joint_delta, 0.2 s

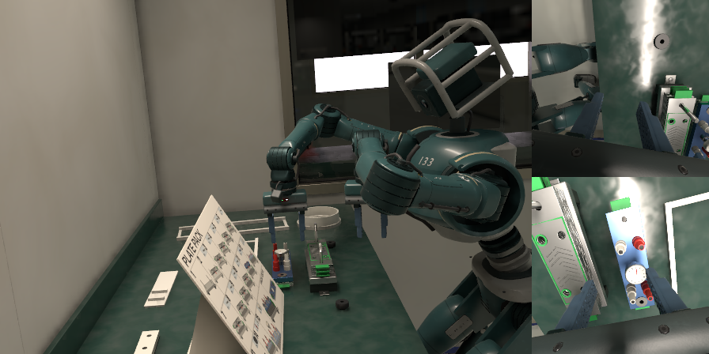R joints 114 15 -110 89 -66 78 -24, 462 -27 885, 0 0 -100, 100 1 0, 64. L joints 110 42 -83 136 -65 94 172, 267 124 933, 0 0 -100, 97 -24 0, 44. Torso joints 254. Base. Camera 461 1409 1365, 3 -98 -21, -100 -1 -8

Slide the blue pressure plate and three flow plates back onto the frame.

R484497493475489496479500 L500500500500500500500500 B500500500
